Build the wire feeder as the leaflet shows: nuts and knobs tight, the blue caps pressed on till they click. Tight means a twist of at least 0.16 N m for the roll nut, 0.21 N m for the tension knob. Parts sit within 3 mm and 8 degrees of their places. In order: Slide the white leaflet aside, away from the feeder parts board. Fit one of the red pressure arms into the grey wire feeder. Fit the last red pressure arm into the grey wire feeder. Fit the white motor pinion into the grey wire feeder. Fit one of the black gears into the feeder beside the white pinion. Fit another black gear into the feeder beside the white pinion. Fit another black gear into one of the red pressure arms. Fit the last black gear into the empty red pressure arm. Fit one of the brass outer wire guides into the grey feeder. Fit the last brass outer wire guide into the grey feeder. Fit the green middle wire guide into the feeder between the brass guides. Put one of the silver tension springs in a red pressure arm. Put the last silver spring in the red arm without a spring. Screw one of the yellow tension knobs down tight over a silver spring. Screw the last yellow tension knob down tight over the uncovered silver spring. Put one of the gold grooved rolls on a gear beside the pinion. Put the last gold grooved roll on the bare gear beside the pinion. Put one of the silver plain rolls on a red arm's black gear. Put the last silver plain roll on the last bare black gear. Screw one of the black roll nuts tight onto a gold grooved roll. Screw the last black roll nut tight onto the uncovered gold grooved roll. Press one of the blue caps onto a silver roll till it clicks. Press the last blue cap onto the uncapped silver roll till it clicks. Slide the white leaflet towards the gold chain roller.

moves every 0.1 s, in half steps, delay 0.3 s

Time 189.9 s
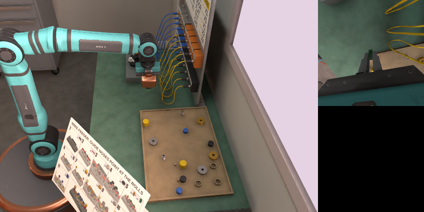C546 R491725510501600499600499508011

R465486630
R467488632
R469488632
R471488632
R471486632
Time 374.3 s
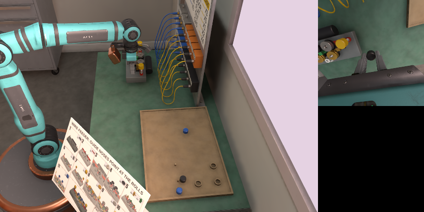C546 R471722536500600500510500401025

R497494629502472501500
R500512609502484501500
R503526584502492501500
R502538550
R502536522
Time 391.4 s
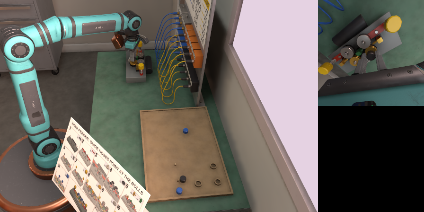C546 R469732573500600500473500404025

R498498499500590500500
R499498498500622500500
R499498498500632500500
R499498498502634499500
R498498499501634498500
R499496497500634500500
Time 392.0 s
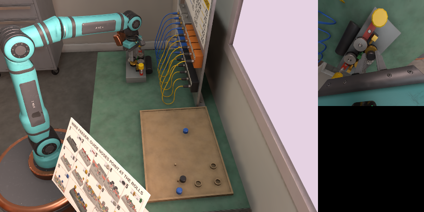C546 R469732573500600500435500424025

R499496498500634500500
R498496498500636500500
R500496498500636500500
R499496498500636500500
R499496498502634499500
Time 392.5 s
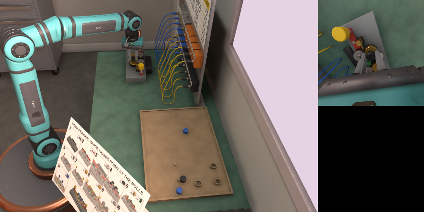C546 R469732573500600500401500516025

R500496497501634499500
R499496497500634500500
R501496498500634500500
R500496498500634500500
R500496498500636500500
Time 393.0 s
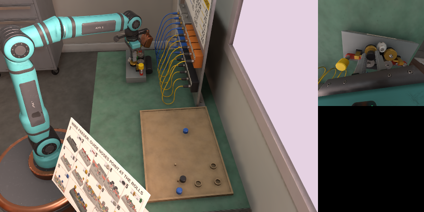C546 R469732573500600500464500593025

R500496498500636500500
R501496497500636500500
R500496497500634500500
R500496497500634500500
R499496497500634500500
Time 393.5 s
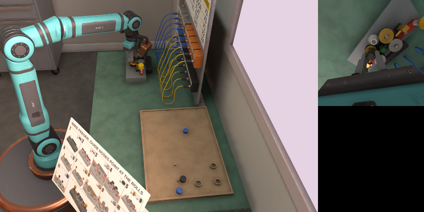C546 R469732573500600500562500579025

R499496496500634500500
R498496496500630500500
R499496496500608500500
R499496496500580500500
R498496496500546500500
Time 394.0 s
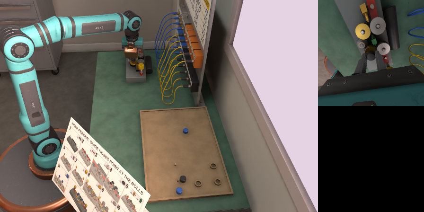C546 R469732573500600500599500488025

hold
hold
hold
hold
R499496496500500500510
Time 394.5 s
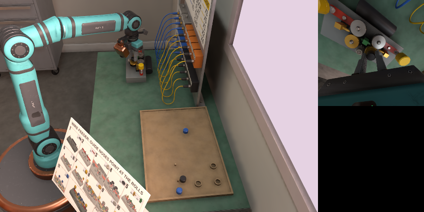C546 R469732573501600500577500436025

R499496496500500500508
hold
hold
R498498501500474500500
R497498500500430500500
R499498498500390500500
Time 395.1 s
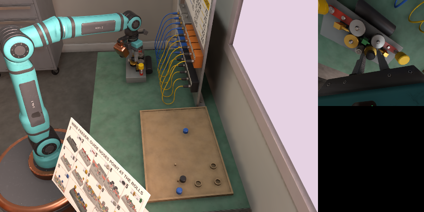C546 R469732572501600500576500435033

R499498498500370500500
R499496498500366500500
R498496500500366500500
R498496498500366500500
R498498499501366498500
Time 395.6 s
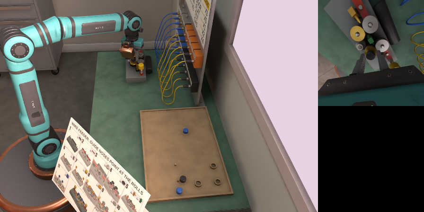C546 R469732573500600500599500484033

R499498497501366498500
R498498499500366497500
R499498498499364498500
R497498499500364500500
R498498499500364500500
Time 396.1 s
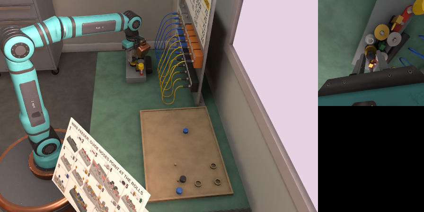C546 R469732573500600500564500577033

R500498498500366500500
R498498498500366500500
R499498497500366500500
R498498499500366500500
R499496499500366500500
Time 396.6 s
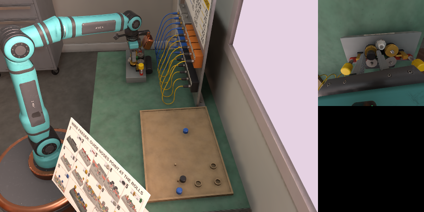C546 R469732573500600500466500594033

R499496498500366500500
R499496498500366500500
R500498498500366500500
R500498498500364500500
R498498498500364502500
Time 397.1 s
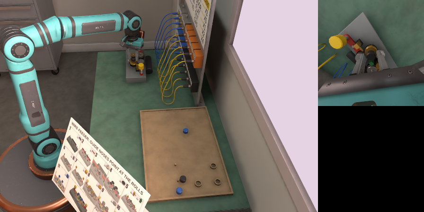C546 R469732573500600500402501520033

R498498499499366502500
R498498499500380500500
R499498499500406500500
R499498498500438500500
hold
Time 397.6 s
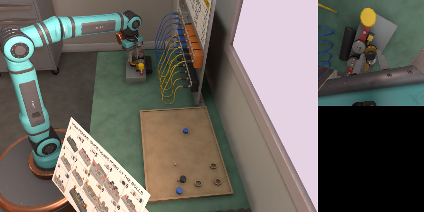C546 R469732573500600500433500426033

hold
R498498499500498500500
hold
R498498499500500500467
hold
